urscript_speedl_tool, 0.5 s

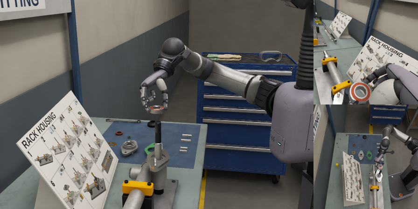R -4 302 884, 19 84 -50, -94 1 -34, 23, tips 13 14 104, 13 62 105, 5 38 53, -8 36 47. Base. Camera 572, 0 31 95, 100 1 0

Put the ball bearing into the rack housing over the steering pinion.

speedl(in_tool([0.023, 0.011, 0.039, 0.02, 0.00, -0.02]), a=5)
rq_move(229)
set_thumb([0.000, 0.000, 0.000])
set_index([0.000, 0.000, 0.000])
set_middle([0.000, 0.000, 0.000])
set_ring([0.000, 0.000, 0.000])
set_base([0.000, 0.000, 0.000])
